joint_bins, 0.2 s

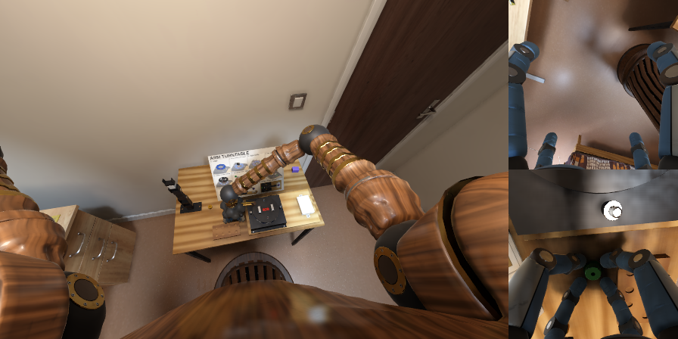R joints 10 68 -129 97 58 -57 -28, 438 61 19, 0 1 -100, -68 74 1, 38, tips 0 -29 179, 28 0 179, 0 29 179, -29 0 179. L joints 40 89 94 130 -87 -89 -9, 0 674 421, 0 -1 -100, 95 -32 1, 195, tips 0 110 179, 110 0 179, 0 -110 179, -110 0 179. Torso joints 516. Base. Camera 106 -5 988, 54 -7 -84, -13 -99 0

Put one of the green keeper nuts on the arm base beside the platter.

127 129 127 128 128 129 129 49 128 128 128 128 128 128 128 128 128 128 128 128 128 128 128 128 128 128 128 255 128 128 128 128 128 128 128 128 128 128 128 128 128 128 128 128
